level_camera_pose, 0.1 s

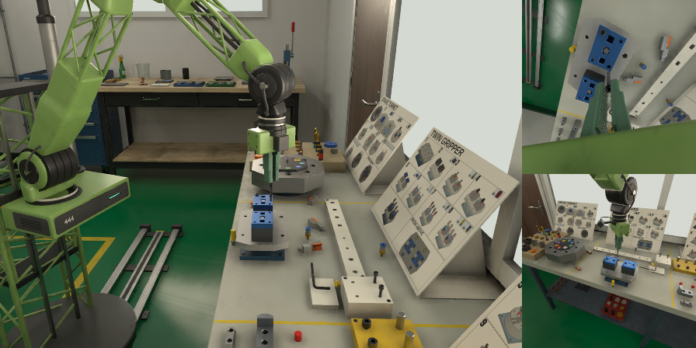R 25 365 913, 0 100 0, 79 0 61, 8. Camera 535, 0 35 94, 100 0 0
R506591478500600500579500561008

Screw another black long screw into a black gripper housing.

R506592479500600500573500569000
